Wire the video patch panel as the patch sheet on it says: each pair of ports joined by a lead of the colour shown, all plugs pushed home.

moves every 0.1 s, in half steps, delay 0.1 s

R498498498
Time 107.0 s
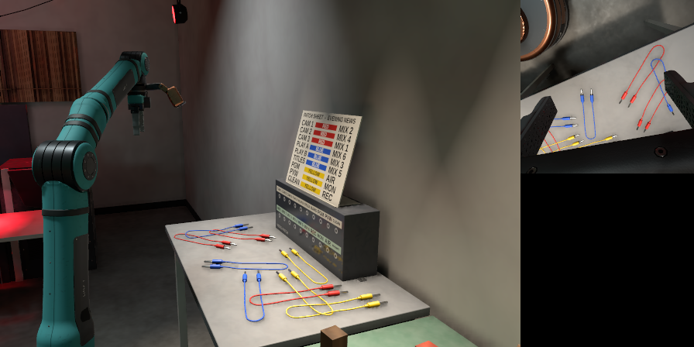C512 R394541612500600500484500599110

E501509
E504532
E508565
E512599
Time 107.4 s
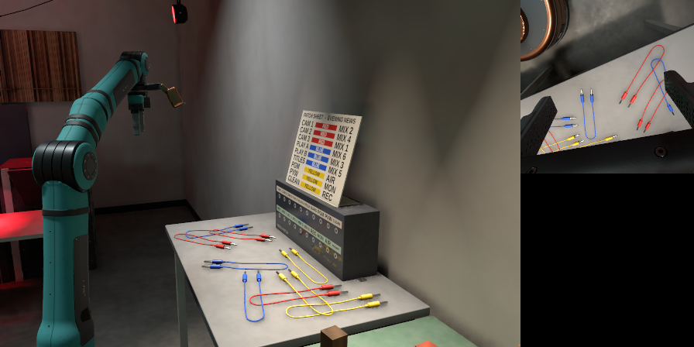C512 R394542612500600500484500599110

E514625
E516640
E516640
E515625
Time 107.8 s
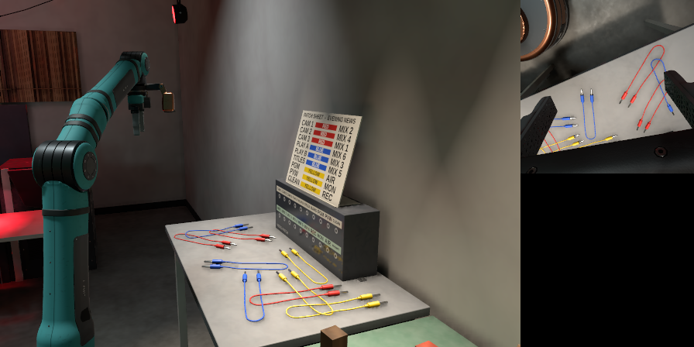C512 R394542612500600500484500599110

E511597
E507561
hold
hold
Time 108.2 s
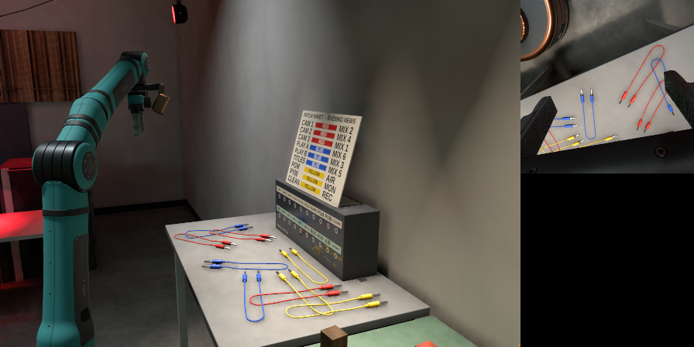C512 R394542612500600500484500599110

hold
hold
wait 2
R510504489501498494500
R523514482502498486500
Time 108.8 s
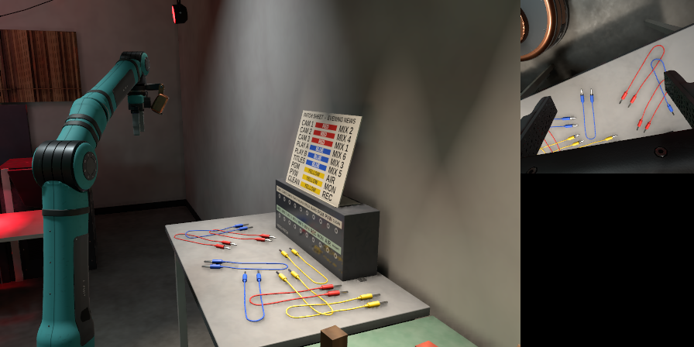C512 R394542612500600500484500599110

R548530470507494473500
R570542457509492461500
R595556446512490447500
R612564438514488440500
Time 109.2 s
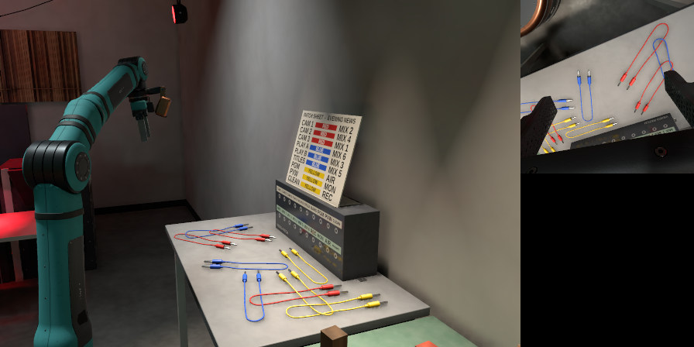C512 R403547607516599503480500598110

R622570434516486434500
R624570432517486432500
R622570431519486431500
R620568433521486431500
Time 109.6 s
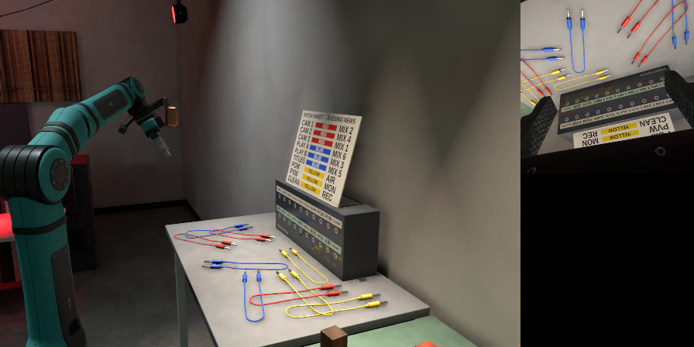C512 R423559597550586514473500596110

R608560437520486437500
R593552445519488445500
R569538458516490459500
R547528470510494472500
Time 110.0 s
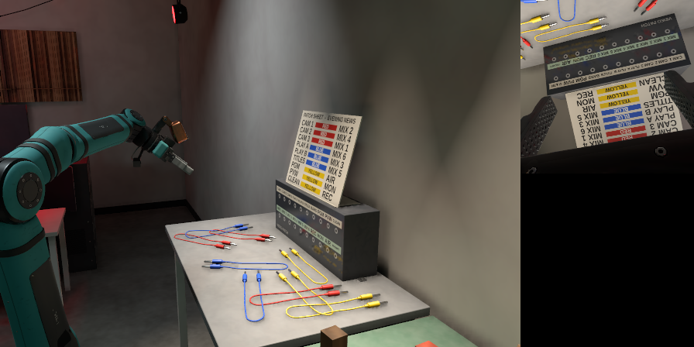C512 R442570587574561527466500594110

R526514482506496483500
hold
hold
hold
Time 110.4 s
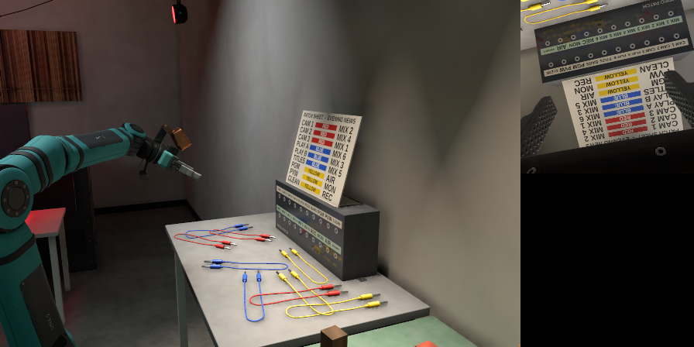C512 R446573584579553531464500593110

hold
hold
hold
R496496499
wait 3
R503506508500504500496
R511518517499506502487
R524538537499512504500
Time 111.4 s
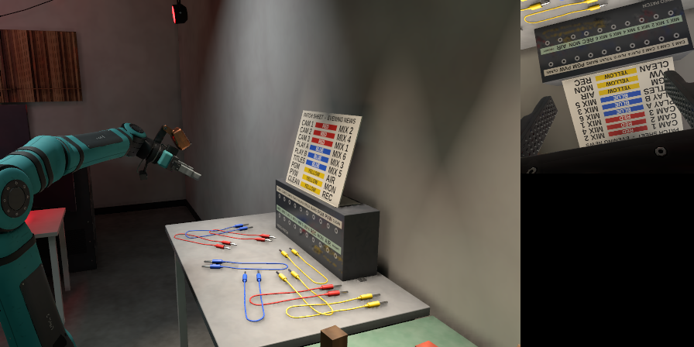C512 R446573584579553531464500593106

R536554552499516504488
R547572570498522506500
R556584581498526506487
R560592588498528508500
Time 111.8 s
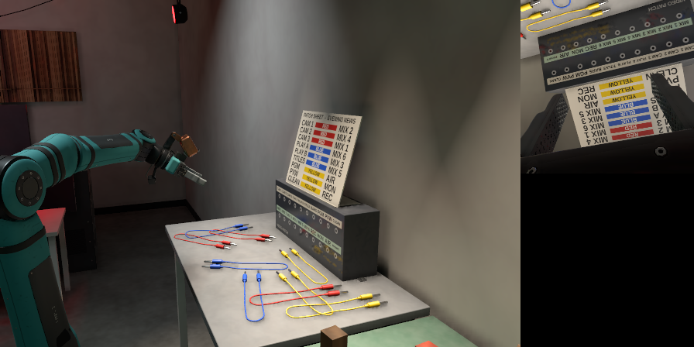C512 R452581592580555523472500596085

R562594590498528508491
R561594590498528508500
R561594589499528506497
R562594590501528506500
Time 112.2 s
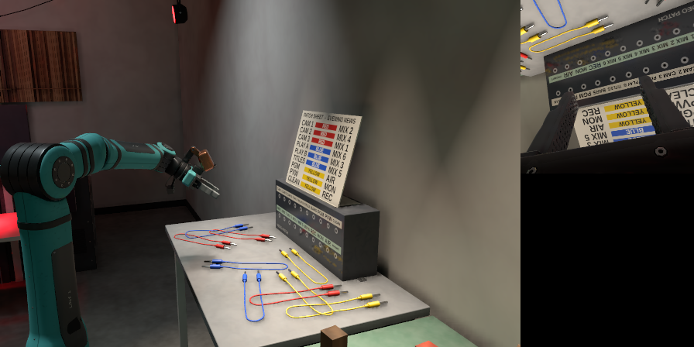C512 R463597608580559509488500599063

R562594589501528508500
R561592590502528508500
R561592589500528508500
R559594591500528508500
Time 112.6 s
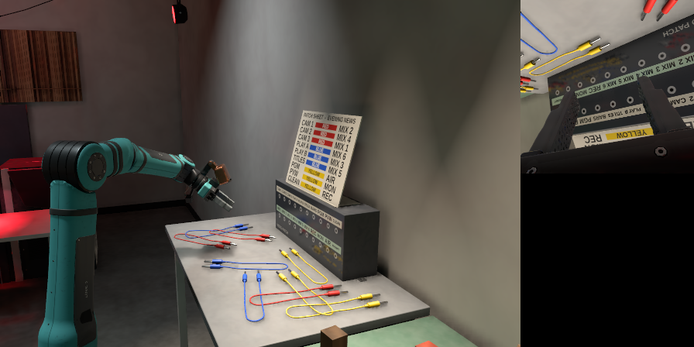C512 R474614623578563496505500600060

R559592589501526506500
R556586581501524506500
R547574571501522506500
R536554554501516504500
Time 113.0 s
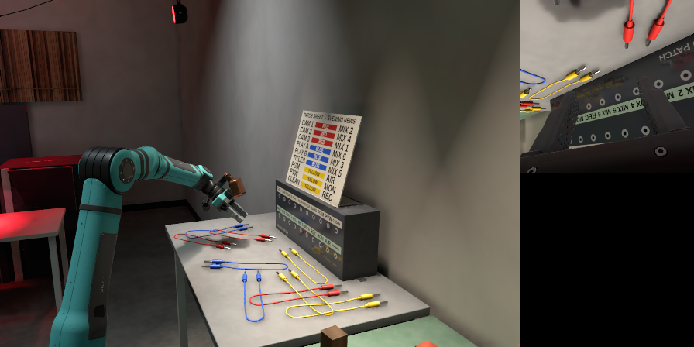C512 R484630639573566484521500598060

R524536537502512501500
R514518519
hold
R500500500
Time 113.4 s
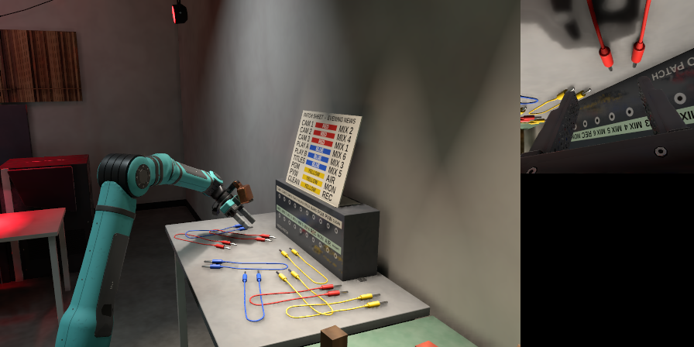C512 R489638647570568478529500596060

hold
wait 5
R511506495501500502472
R522518491
R538536486
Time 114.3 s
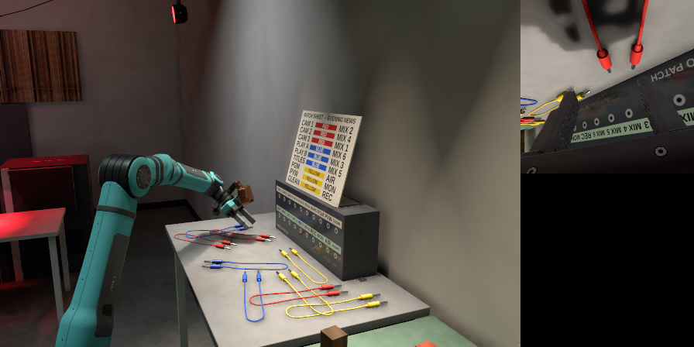C512 R490639647570568479529500596059

R543548485
R538550486
R526544490
R515534493
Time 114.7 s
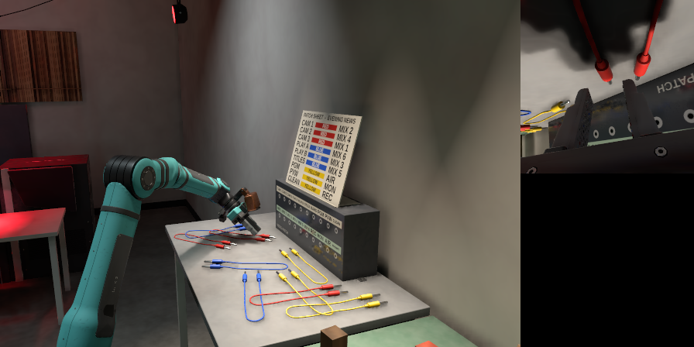C512 R497646645570569478530500596032

R507524496
R503514497
hold
hold
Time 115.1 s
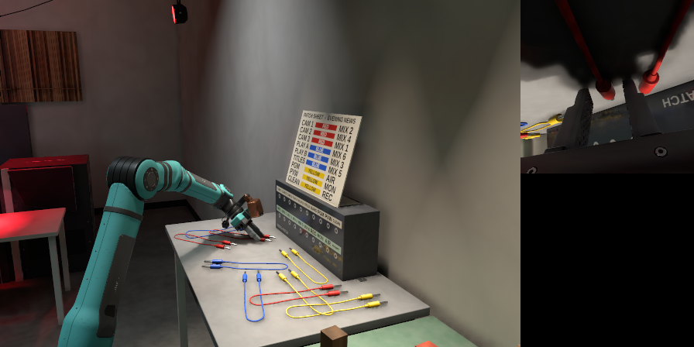C512 R499652644570568479529500596032

hold
R499496498500500500468
hold
hold
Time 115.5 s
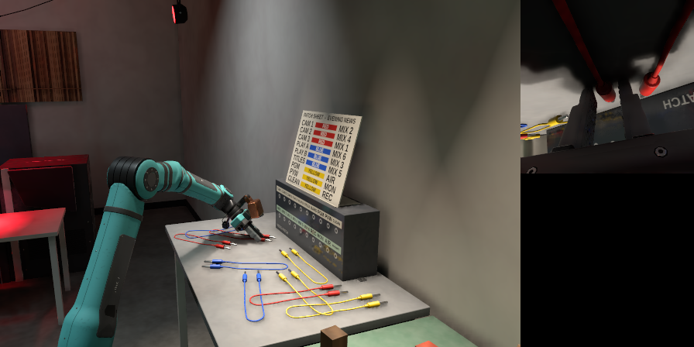C512 R499652644570568479529500596015

hold
hold
hold
hold
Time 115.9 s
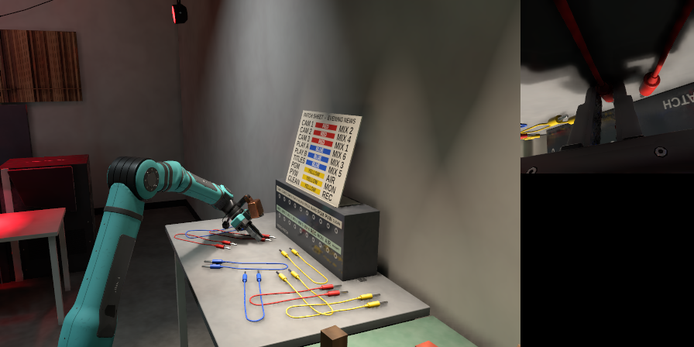C512 R499652644570569479529500596013

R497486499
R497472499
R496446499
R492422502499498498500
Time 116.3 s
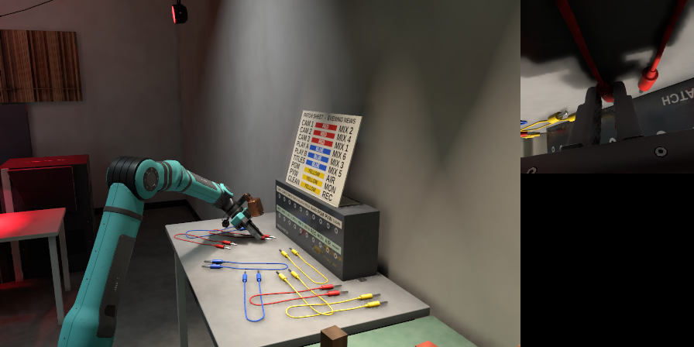C512 R499650644570569478529500596013

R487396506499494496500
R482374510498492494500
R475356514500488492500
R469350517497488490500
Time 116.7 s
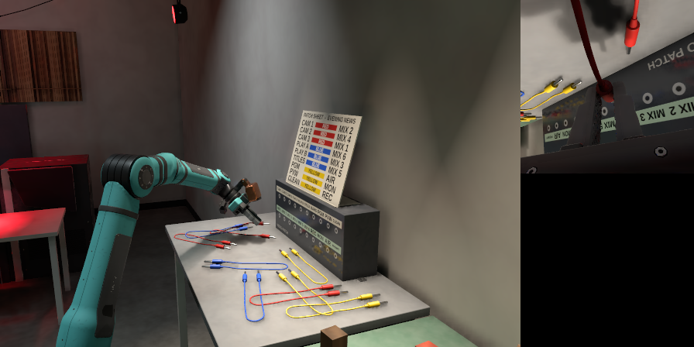C512 R497632646572567480526500597014

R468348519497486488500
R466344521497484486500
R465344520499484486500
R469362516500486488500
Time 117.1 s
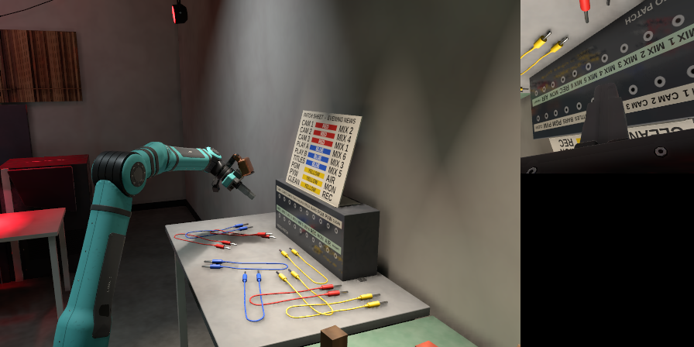C512 R491607649577562486518500598000

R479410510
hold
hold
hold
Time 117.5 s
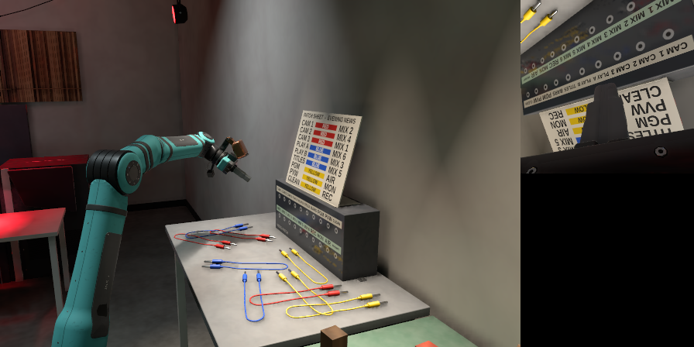C512 R488593651580559489513500599000

hold
R492498497501500506531
R484502500502500512540
R472510502503500524540
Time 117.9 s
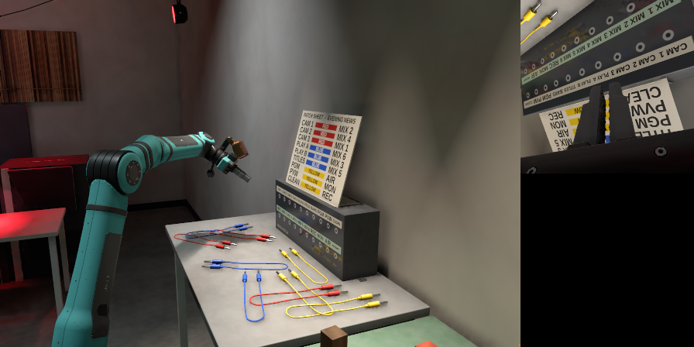C512 R488593651579560489513500599017

R460514503504500534540
R452518502506500542540
R450518503506500544540
R458512504507500535524
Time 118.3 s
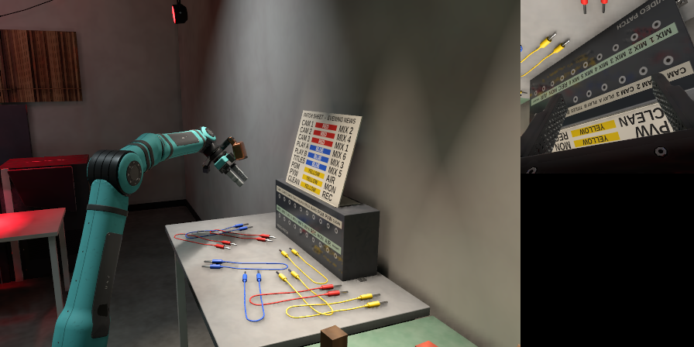C512 R481596652566574491513500599097

R468508502504500528500
R480502501
hold
hold
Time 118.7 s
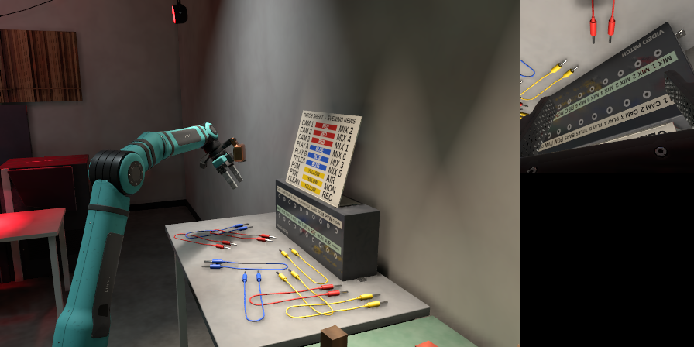C512 R477598653554584493513500599110

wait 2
R501508496502502498493
R507522495501504496475
R515546492499508492500
R523566491498512488482
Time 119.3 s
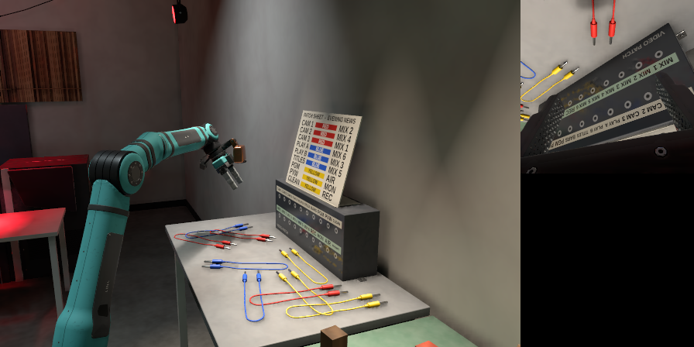C512 R477599653555583493514500599085

R530590487498516484500
R536602486497520482493
R540612484496522480500
R540614485494522481500
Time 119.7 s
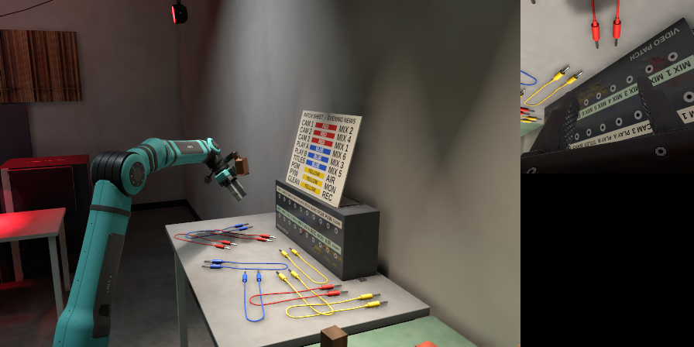C512 R482613651560579487522499597060

R535606484493520483500
R529590485495516485500
R521568489496512489500
R516544490497508491500
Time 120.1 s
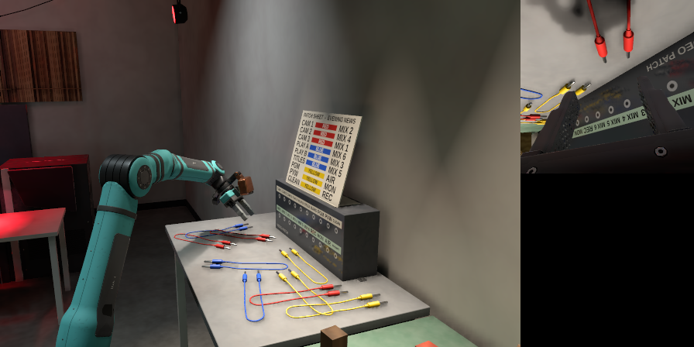C512 R488632649566571476534500594060

R509524495498506494500
hold
R499500498
hold
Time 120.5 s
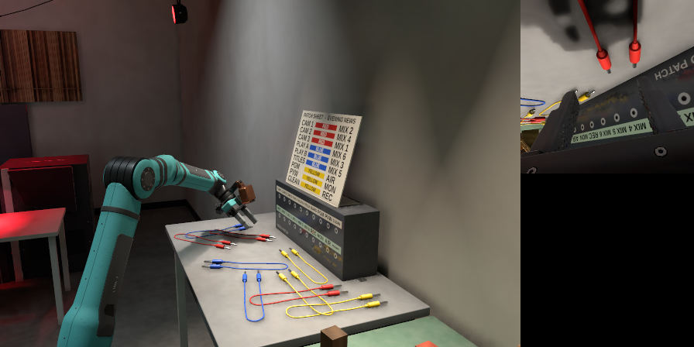C512 R491639648568568473538500593060

hold
R510506494500500500472
R521520489
R536536483
R542546481500498500500
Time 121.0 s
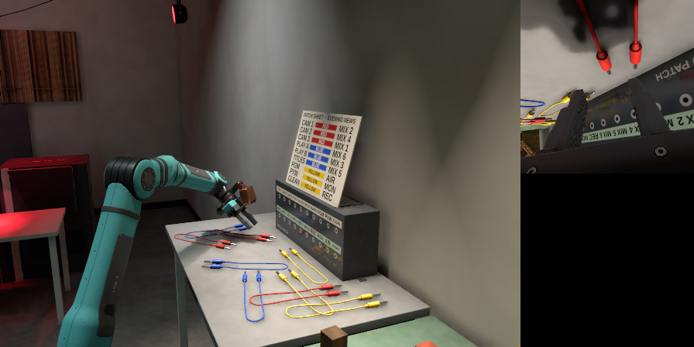C512 R492640647568568472538500593032

R538548482
R526544485
R515534490500500500500
R506524493
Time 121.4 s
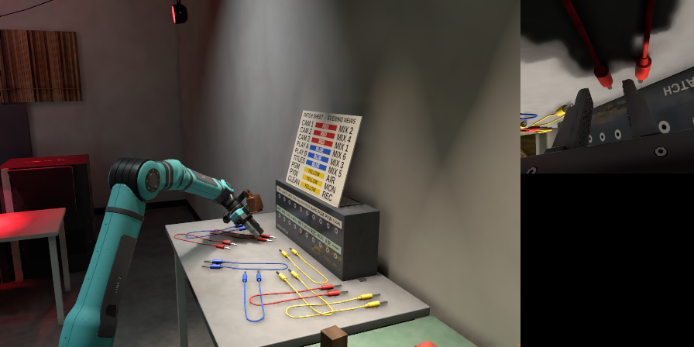C512 R499648645568568473537500593032

R503514497
hold
hold
R499496498500500500468
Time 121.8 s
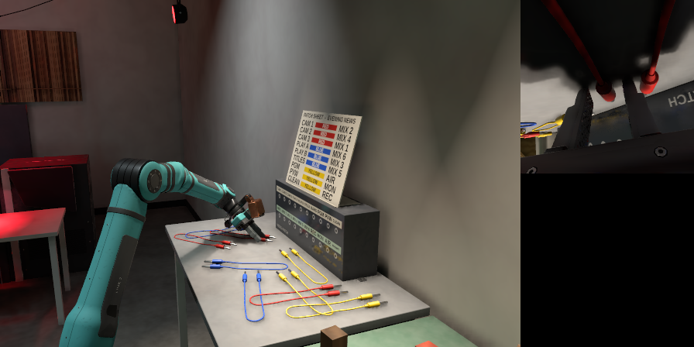C512 R500652644568568473537500593032

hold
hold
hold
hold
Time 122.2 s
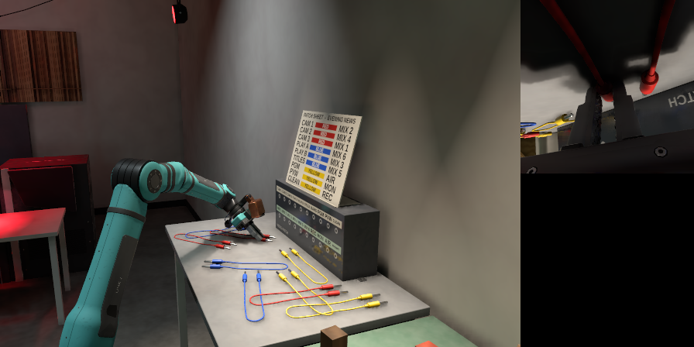C512 R500652644568568473537500593013

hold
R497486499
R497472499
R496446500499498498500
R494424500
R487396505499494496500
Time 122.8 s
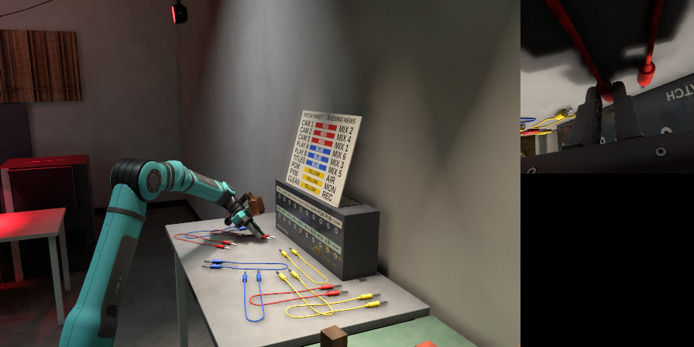C512 R500649644568568473537500593013

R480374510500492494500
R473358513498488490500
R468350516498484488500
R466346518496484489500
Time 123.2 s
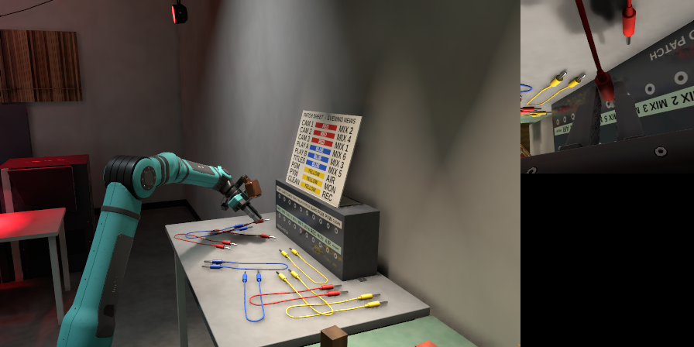C512 R497629646571566475533500594009

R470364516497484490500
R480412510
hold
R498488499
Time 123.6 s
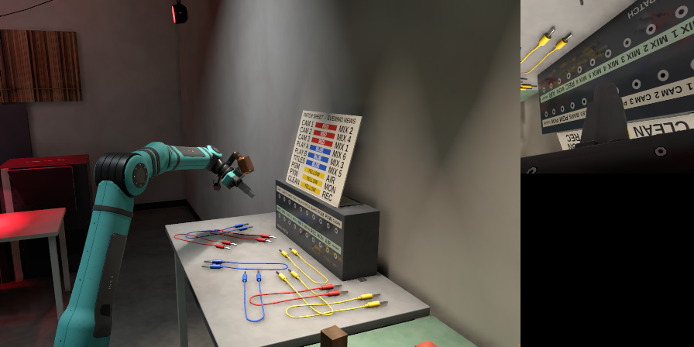C512 R492607649576562481525500597000

hold
R495496497500500502531
R487492499501500506500
R476486504503500512540
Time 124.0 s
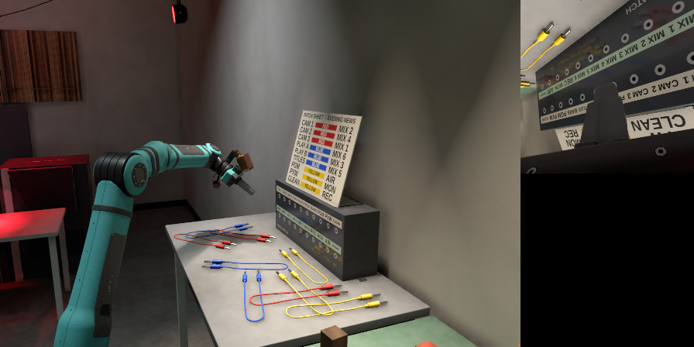C512 R492606649576562481524500597004

R459478508505500521540
R443470512510500531540
R434464514511500536540
R432462515512500538526
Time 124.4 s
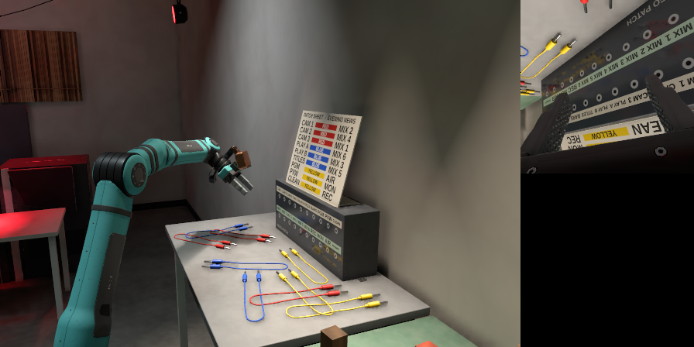C512 R486603651569570482524500597084

R443470512508500531500
R459478508506500523500
hold
R489492499
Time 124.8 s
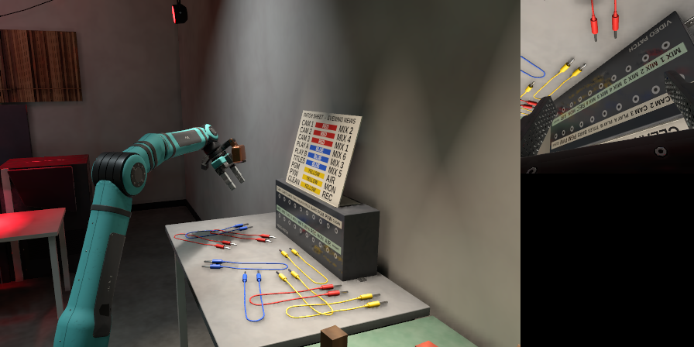C512 R476598653555582487524500597110

hold
hold
hold
R500498498500500500493
R503508497500502498500
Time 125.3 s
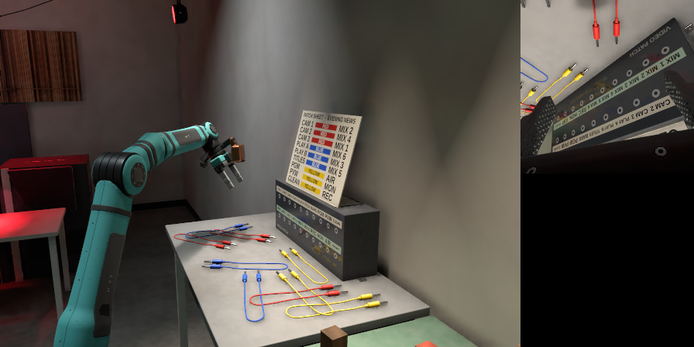C512 R475598653553584487524500597110

R509522494499504496479
R516544490498506492500
R523566486497508488482
R533588483496512485500
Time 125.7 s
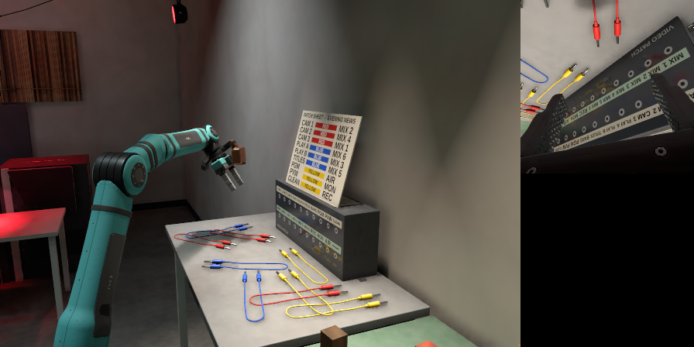C512 R477602653554583485526500597085

R538604481495514483493
R542612481492514481500
R541612478492514482500
R538604480494514483500
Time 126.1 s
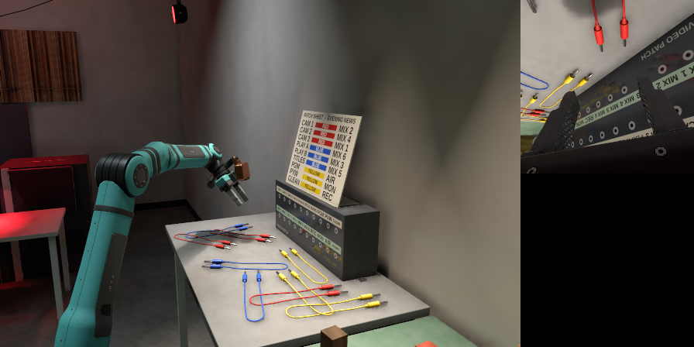C512 R483618650560577479533500594060

R534592481494512485500
R525568486496510489500
R517546489496506491500
R508522494498504494500
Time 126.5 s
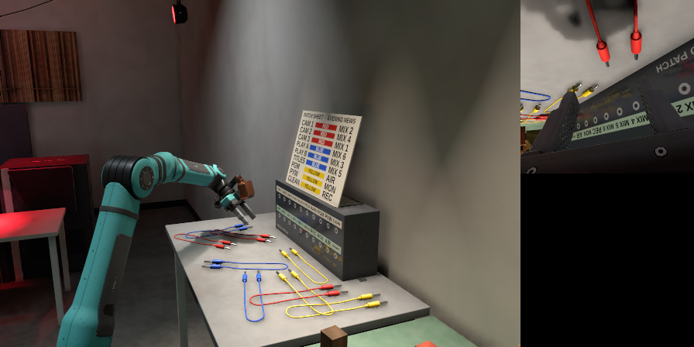C512 R489635647565570471540500592060

R503508497
hold
hold
hold
